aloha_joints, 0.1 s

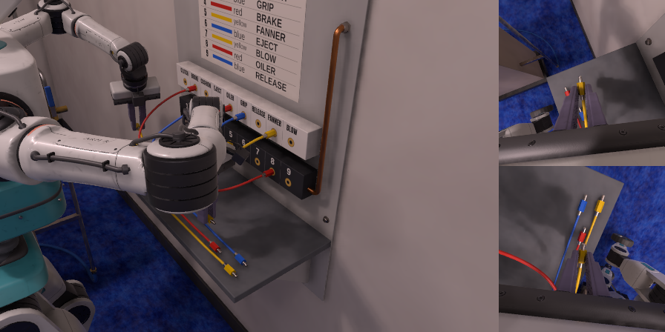R joints 103 63 -110 121 -87 76 -46, 382 -257 97, -1 7 -100, -98 -20 -1, 14. L joints 101 34 -107 110 -96 96 -29, 435 217 119, 9 37 -93, 97 -23 0, 14. Torso joints 357. Camera 7 -901 687, 52 67 -53, 80 -61 1
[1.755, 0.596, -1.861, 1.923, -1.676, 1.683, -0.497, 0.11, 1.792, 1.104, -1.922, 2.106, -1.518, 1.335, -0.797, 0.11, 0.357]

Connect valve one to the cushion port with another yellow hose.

[1.766, 0.613, -1.857, 1.970, -1.699, 1.666, -0.589, 0.00, 1.811, 1.104, -1.914, 2.177, -1.530, 1.382, -0.854, 0.00, 0.357]
